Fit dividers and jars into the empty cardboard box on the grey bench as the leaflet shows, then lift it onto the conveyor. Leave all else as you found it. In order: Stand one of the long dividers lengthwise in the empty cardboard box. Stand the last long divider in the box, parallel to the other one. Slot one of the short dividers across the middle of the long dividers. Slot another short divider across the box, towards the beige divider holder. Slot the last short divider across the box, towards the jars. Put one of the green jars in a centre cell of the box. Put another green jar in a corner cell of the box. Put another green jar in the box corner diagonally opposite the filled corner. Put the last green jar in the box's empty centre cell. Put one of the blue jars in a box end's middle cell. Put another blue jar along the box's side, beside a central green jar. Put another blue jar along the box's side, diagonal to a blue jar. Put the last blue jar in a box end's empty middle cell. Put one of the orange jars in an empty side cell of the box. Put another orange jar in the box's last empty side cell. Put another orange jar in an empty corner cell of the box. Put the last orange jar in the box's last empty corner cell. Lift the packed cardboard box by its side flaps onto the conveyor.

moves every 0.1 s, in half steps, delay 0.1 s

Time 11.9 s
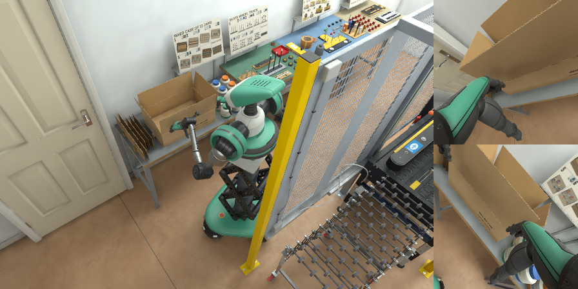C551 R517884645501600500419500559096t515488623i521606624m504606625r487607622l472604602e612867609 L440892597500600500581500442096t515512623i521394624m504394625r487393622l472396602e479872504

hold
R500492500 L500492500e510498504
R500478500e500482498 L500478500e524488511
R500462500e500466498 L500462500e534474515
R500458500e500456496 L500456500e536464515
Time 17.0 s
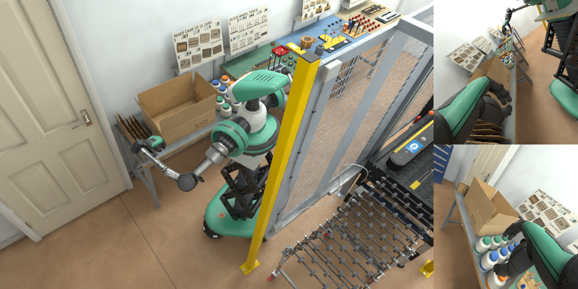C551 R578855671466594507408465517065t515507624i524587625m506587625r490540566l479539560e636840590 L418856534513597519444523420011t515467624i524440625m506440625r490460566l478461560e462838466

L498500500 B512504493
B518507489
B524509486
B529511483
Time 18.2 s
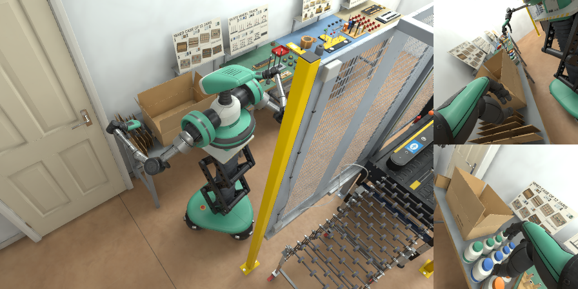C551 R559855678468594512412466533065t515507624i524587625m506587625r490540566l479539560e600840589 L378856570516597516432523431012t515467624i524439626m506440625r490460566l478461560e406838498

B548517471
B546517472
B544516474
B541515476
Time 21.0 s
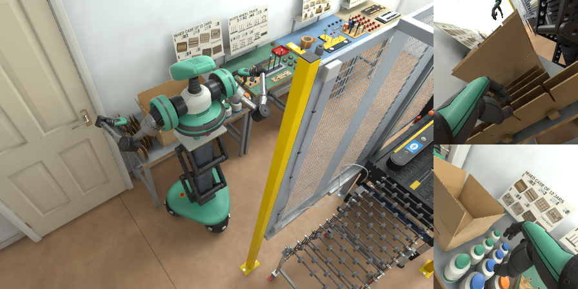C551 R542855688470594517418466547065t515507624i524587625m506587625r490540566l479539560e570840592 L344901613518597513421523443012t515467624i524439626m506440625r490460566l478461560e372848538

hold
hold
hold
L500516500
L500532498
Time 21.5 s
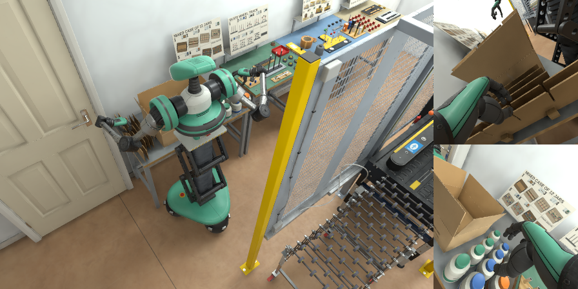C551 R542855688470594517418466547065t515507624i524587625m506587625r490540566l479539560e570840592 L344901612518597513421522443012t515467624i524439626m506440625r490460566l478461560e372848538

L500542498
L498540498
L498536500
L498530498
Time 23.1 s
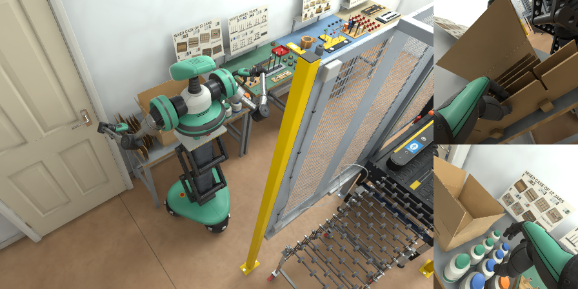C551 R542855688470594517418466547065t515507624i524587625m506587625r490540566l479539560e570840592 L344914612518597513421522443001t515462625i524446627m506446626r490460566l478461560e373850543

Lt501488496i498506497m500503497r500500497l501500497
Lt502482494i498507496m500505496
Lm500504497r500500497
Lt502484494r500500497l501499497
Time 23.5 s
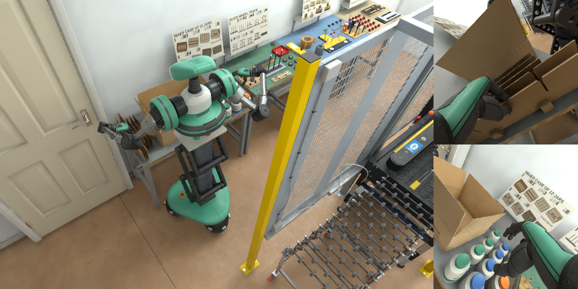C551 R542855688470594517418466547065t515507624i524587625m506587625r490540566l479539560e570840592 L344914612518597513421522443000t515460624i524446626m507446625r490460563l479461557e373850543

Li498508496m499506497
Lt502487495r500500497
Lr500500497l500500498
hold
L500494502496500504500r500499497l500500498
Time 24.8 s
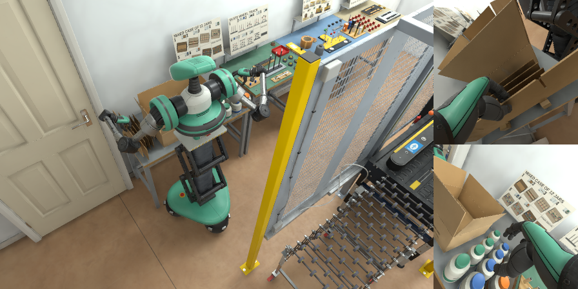C551 R542855688470594517418466547065t515507624i524587625m506587625r490540566l479539560e570840592 L344894612500600500419500441000t515460624i524446625m506446625r490458556l478458551e369844533

L492372498500506498500
L494374498500506498500
L494374496498508500500e460440501
L496372496498510500500e452420497
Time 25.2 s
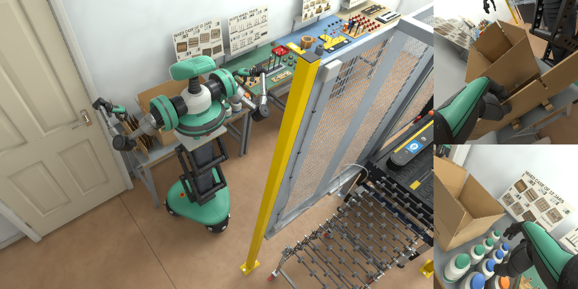C551 R542855688470594517418466547065t515507624i524587625m506587625r490540566l479539560e570840592 L343867611500600500417500444000t515460624i524446625m506446625r490458556l478458551e363836533

L498372498500512500500e454414499
L518382508500516498500e464426513
L545394523500524498500e471438527
L573420538500532498500e479456539
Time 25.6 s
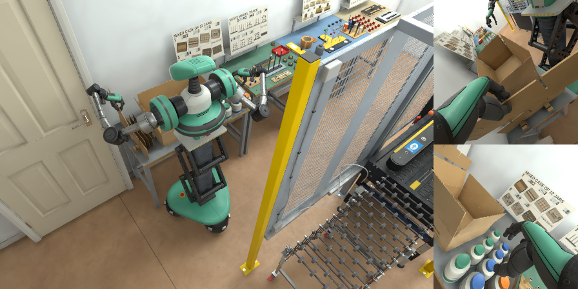C551 R542855688470594518418466547065t515507624i524587625m506587625r490540566l479539560e570840592 L345842612500600500412500453000t515460624i524446625m506446625r490458556l478458551e355820536

L595454550500536500500e489482554
L609482557500538500500e494494562
L613498559500538498500e500506570
L613506557500536498500e504504574
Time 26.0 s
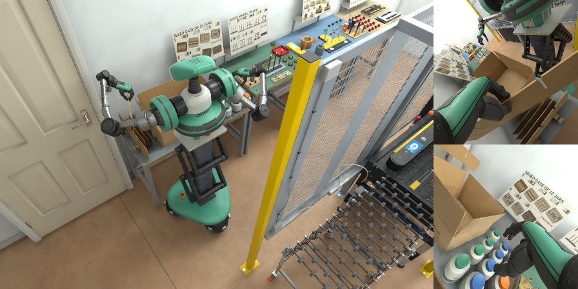C551 R542855688470594517418466547065t515507624i524587625m506587625r490540566l479539560e570840592 L365833622499600500402499478000t515460624i524446625m506446625r490458556l478458551e353817548

L615510557500536498500e510506582
L613508557502538498500e516502588
L613510557502538498500e520496591
L613506559502538500500e528492595
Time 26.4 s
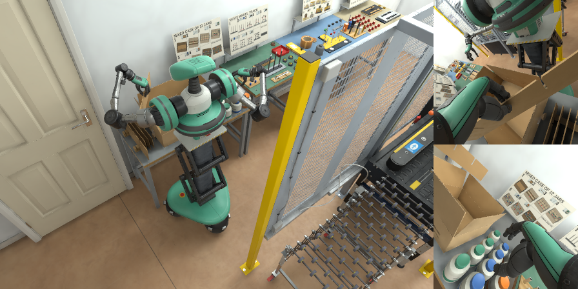C551 R542855688470594517418466547065t515507624i524587625m506587625r490540566l479539560e570840592 L389835634500600499400500505000t515460624i524446625m506446625r490458556l478458551e356818567

L613506559502536500500e539496599
L615508557502538498500e545486599
L613508557500538498500e554476597
L611508555500536500500e566480598
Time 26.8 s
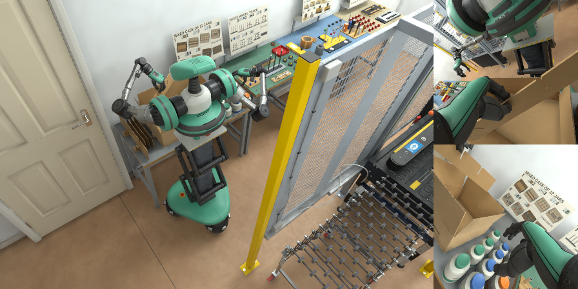C551 R542855688470594517418466547065t515507624i524587625m506587625r490540566l479539560e570840592 L412837647500600500405500532000t515460624i524446625m506446625r490458556l478458551e366814588

L609508555502534500500e574474592
L597508547502532500500e566464574
L573502536502524498500e553458555
L543502523502514498500e533472531
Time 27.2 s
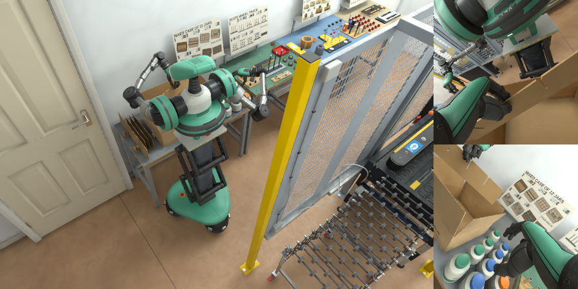C551 R542855688470594517418466547065t515507624i524587625m506587625r490540566l479539560e570840592 L434839657500600499416500554000t515460624i524446625m506446625r490458556l478458551e379808604

L516500510e514486512
hold
L498500498
hold
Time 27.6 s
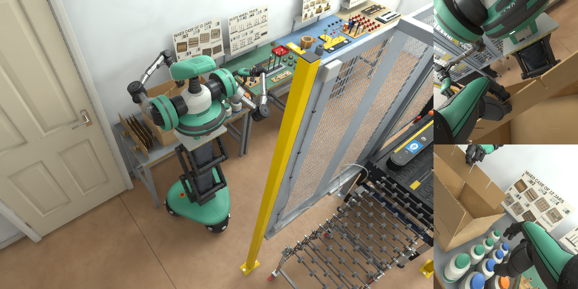C551 R542855688470594517418466547065t515507624i524587625m506587625r490540566l479539560e570840592 L437839659500600500418500557000t515460624i524446625m506446625r490458556l478458551e381806606

L496512496502500498500
L490538490502500494500
L484570484502500490500
L482600482504500488500
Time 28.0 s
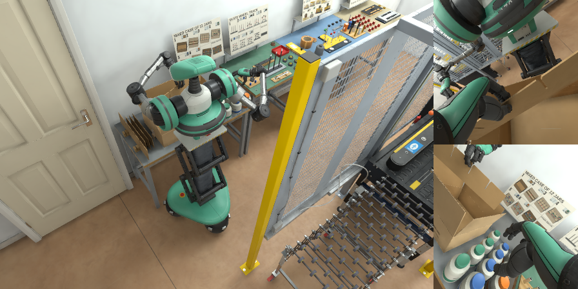C551 R542855688470594517419466547065t515507624i524587625m506587625r490540566l479539560e570840592 L436844658503600501418502557000t515460624i524446625m506446625r490458556l478458551e378811602

L486618486504500490500e485558470
L494626492502502496500e500550482
L498628498500504500500e516548492
L502628500500506500500e526548497
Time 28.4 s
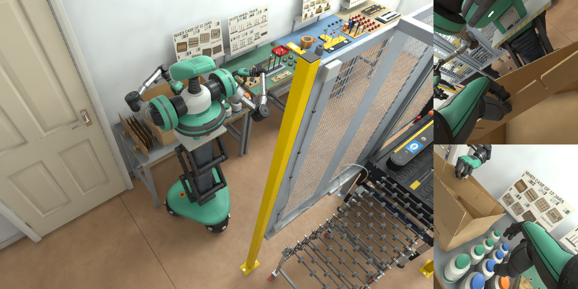C551 R542855688470594518418466547065t515507624i524587625m506587625r490540566l479539560e570840592 L434869656508600503419505558000t515460624i524446625m506446625r490458556l478458551e378823598

L500620500e528544501
L500608500502506500500e530536503
L498596500502506500500
L500590502502506500500
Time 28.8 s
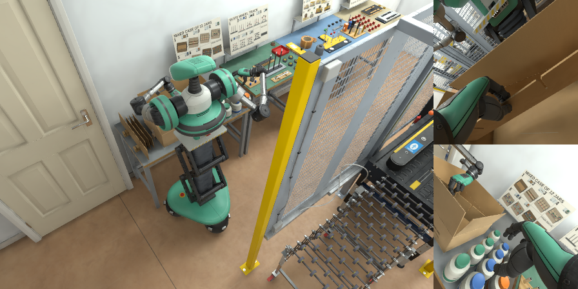C551 R542855688470594517418466547065t515507624i524587625m506587625r490540566l479539560e570840592 L434894656508600502421505561000t515460624i524446625m506446625r490458556l478458551e385831598

L500584502500506500500
L500570500500506500500
L498546500502506502500
L498520500
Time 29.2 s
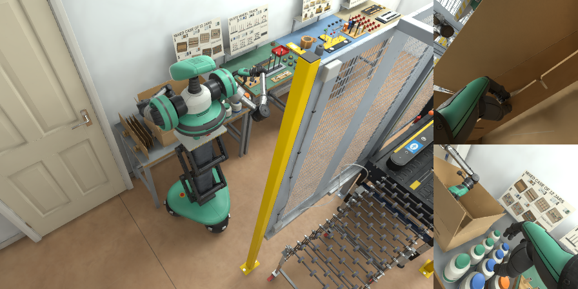C551 R542855688470594517418466547065t515507624i524587625m506587625r490540566l479539560e570840592 L434910656509600501424506565000t515460624i524446625m506446625r490458556l478458551e392836600

L500504500
hold
hold
L498502502500506500500
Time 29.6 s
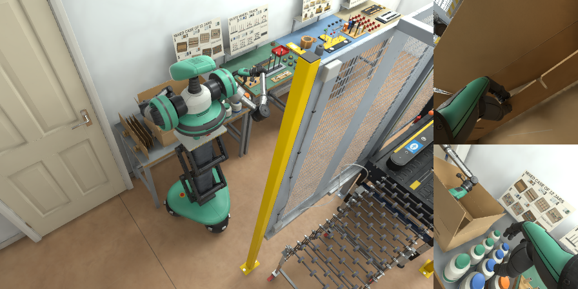C551 R542855688470594517418466547065t515507624i524587625m506587625r490540566l479539560e570840592 L434911656508600502425505566000t515460624i524446625m506446625r490458556l478458551e393836600

L498504502500512500500
L500504502500514500500
L500504502500516500500
L498506502500516500500
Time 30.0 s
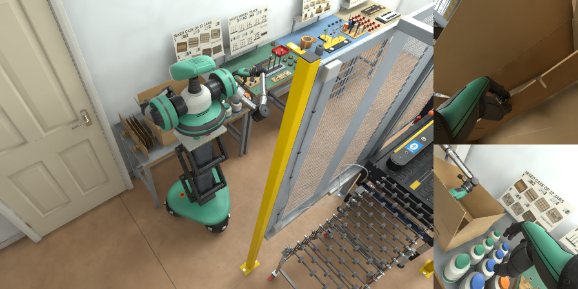C551 R542855688470594517418466547065t515507624i524587625m506587625r490540566l479539560e570840592 L434912656508600501430505571000t515460624i524446625m506446625r490458556l478458551e397835603

L498506500500516500500
L498506502500514500500
L498504502500514500500
L500504502500510500500t502486495i498508497m500505498r500499500
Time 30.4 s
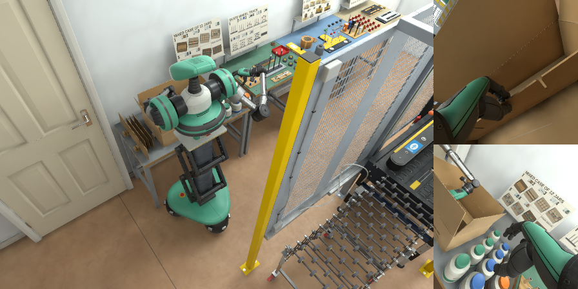C551 R542855688470594517418466547065t515507624i524587625m506587625r490540566l479539560e570840592 L433914656509600500438505579000t515460624i524446625m506446625r490458556l478458551e401835605

L498504500
L500506500
L500508500
hold
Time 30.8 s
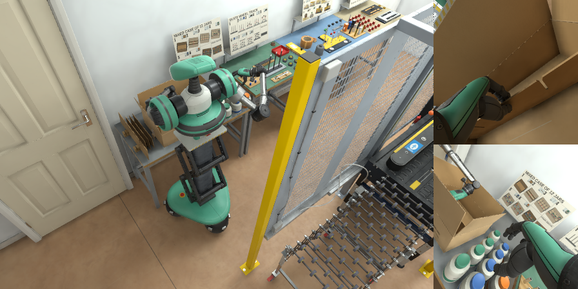C551 R542855688470594517418466547065t515507624i524587625m506587625r490540566l479539560e570840592 L433915657509600500441505580000t515460624i524447625m507445625r490457556l478458551e403835606

hold
L500498500
L500494500
L500494500500498500500
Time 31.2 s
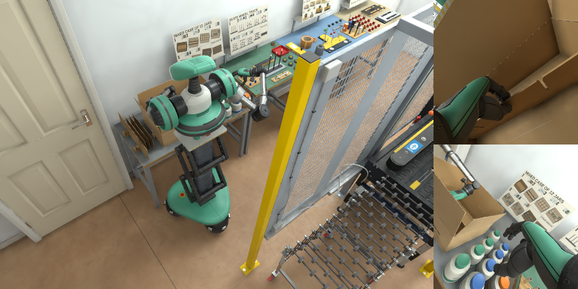C551 R542855688470594517418466547065t515507624i524587625m506587625r490540566l479539560e570840592 L433915657508600500441505580000t515460624i524447625m507445625r490457556l478458551e403835606

L498496500498496500500
hold
L500500498
L500506498
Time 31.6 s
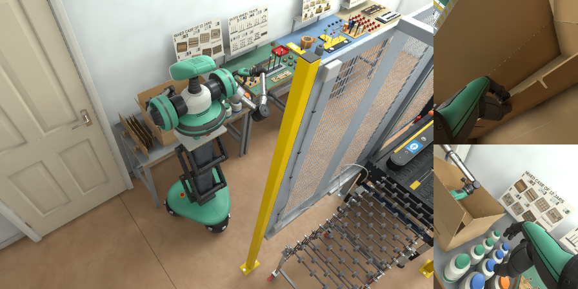C551 R542855688470594517418466547065t515507624i524587625m506587625r490540566l479539560e570840592 L433914657509600499439506579000t515460624i524447625m507445625r490457556l478458551e403835606

L500508500
L500506500
hold
hold
Lt501493498i499504499m499503499
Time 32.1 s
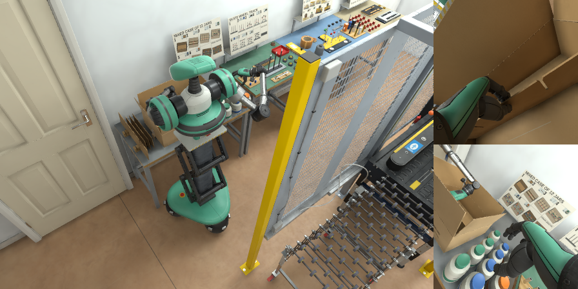C551 R542855688470594517418466547065t515507624i524587625m506587625r490540566l479539560e570840592 L433915656508600499439506579000t515460624i525446626m507445625r490457556l478458551e403835606

Lt501500500i500500501m500501500
Lt500501500i500499500m500499500
Lt500502500i500498500m500498500
Lt500502500i500497500m500497500
Lt500502500i500497500m500497500
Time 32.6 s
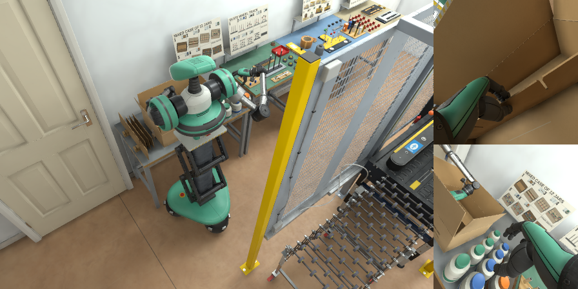C551 R542855688470594517418466547065t515507624i524587625m506587625r490540566l479539560e570840592 L433915656508600499439506579003t515462625i525444626m507443625r490457556l478458551e404835606

Lt500506500i500493499m500494500r500502503l500501503
Li499494499r500501503
Lr500502506l501502506
Lt500502500r500500504l500501503
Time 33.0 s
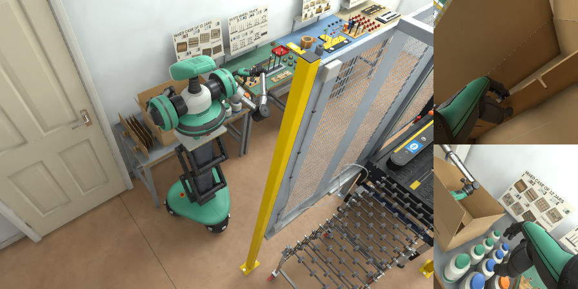C551 R542855688470594517418466547065t515507624i524587625m506587625r490540566l479539560e570840592 L433916656508600499439506579015t515468625i524438625m507438625r490458560l478460554e404835606

Ll500500503
Lr500500502l500500502
Lr500500502
Lr500500502
Lr500500502l501500501
hold
Lr500501501
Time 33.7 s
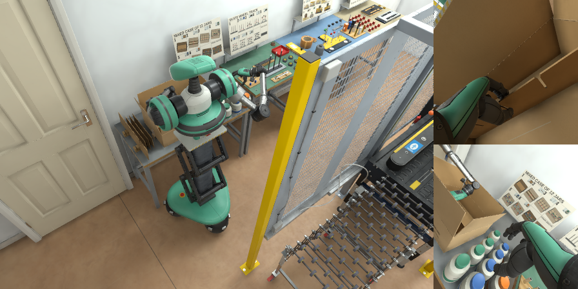C551 R542855688470594517418466547065t515507624i524587625m506587625r490540566l479539560e570840592 L433915656508600499439506579016t515469625i524437625m507437625r490459565l479460559e404835606

L500500502r500501501l500501501
L498500502
L498500504
L498498504
hold
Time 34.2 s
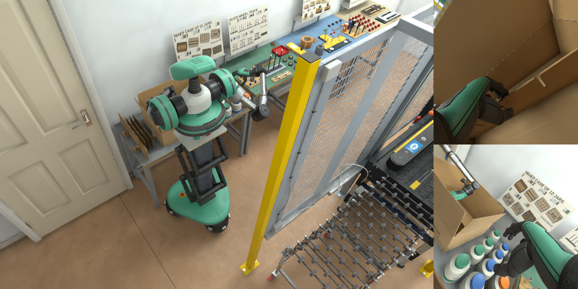C551 R542855688470594517418466547065t515507624i524587625m506587625r490540566l479539560e570840592 L433916657509600499439506579016t515469625i524437625m507437625r490460566l478461560e405835606

L498500502
hold
hold
hold
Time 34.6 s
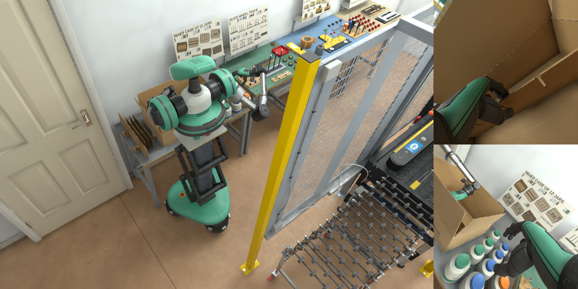C551 R542855688470594517418466547065t515507624i524587625m506587625r490540566l479539560e570840592 L433916657508600499439506579016t515469625i524437625m507437625r490460566l478461560e405834607

hold
L502500498
L504500494
L504498492
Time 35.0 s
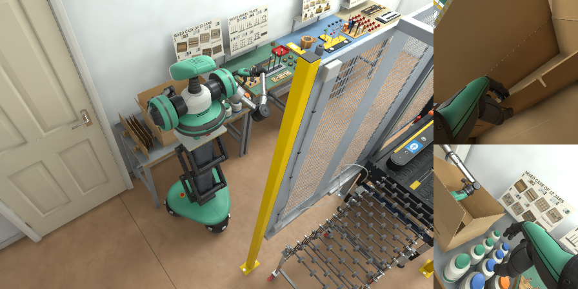C551 R542855688470594517418466547065t515507624i524587625m506587625r490540566l479539560e570840592 L433916657508600499439506579016t515469625i524437625m507437625r490460566l478461560e405835606

L502498494
hold
hold
hold
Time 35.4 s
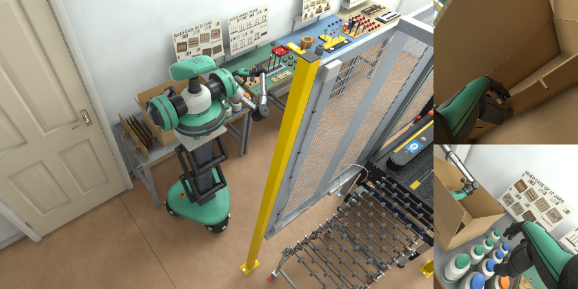C551 R542855688470594517418466547065t515507624i524587625m506587625r490540566l479539560e570840592 L433915656508600499439506579016t515469625i524437625m507437625r490460566l478461560e403835606

hold
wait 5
L500478500
L500454500e462484497
L498436500e454476497
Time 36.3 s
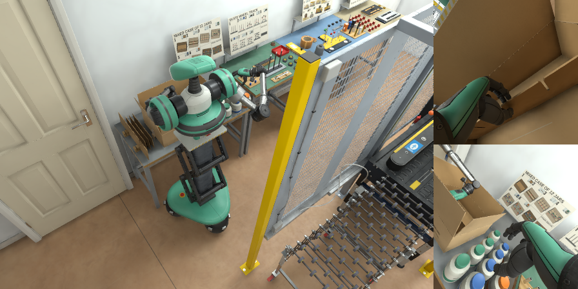C551 R542855688470594517418466547065t515507624i524587625m506587625r490540566l479539560e570840592 L434911656508600499439506579016t515469625i524437625m507437625r490460566l478461560e400834605

L498426500t500498500i500502500m500502500e456474497
L498404500t500496499i500501500e454468497
L500386500498500500500t500491498i500503499m500504499r500500498l501499498e454462497
L500374500t500499500i499500500m500501500r501500500l501500500e460458499
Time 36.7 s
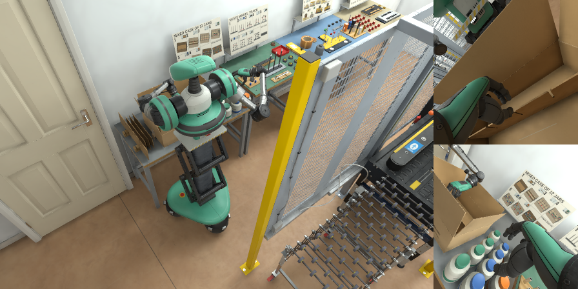C551 R542855688470594517418466547065t515507624i524587625m506587625r490540566l479539560e570840592 L433892656508600500439505579010t515465624i524439625m507440625r490460566l479461559e390827604

L498372498t500502500i500501500r500500501e466456501
L490372496498496500500t500504501i500500501r500500501l500500501e466454497
L478378489498490500500e456446489
L451396477498476498500e431448464
